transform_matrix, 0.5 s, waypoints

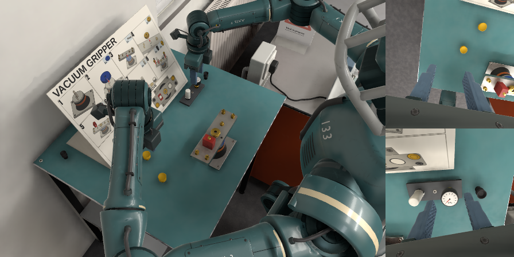R 567 -145 68, 0 0 -100, 26 -96 0, 46. L 434 251 221, 0 0 -100, 9 -100 0, 44. Base. Camera 121 498 892, 33 -46 -82, -81 -59 1
right matrix: 0.965 0.263 -0.002 0.567 0.263 -0.965 -0.001 -0.145 -0.003 0.001 -1.000 0.068; gripper: 0.046
left matrix: 0.996 0.088 -0.002 0.434 0.088 -0.996 0.000 0.251 -0.002 0.000 -1.000 0.221; gripper: 0.044
base: 0.000 0.000 0.000

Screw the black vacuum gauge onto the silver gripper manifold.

right matrix: 0.965 0.263 -0.003 0.568 0.263 -0.965 -0.001 -0.145 -0.003 0.000 -1.000 0.040
left matrix: 0.996 0.089 -0.001 0.434 0.089 -0.996 0.000 0.251 -0.001 0.000 -1.000 0.220
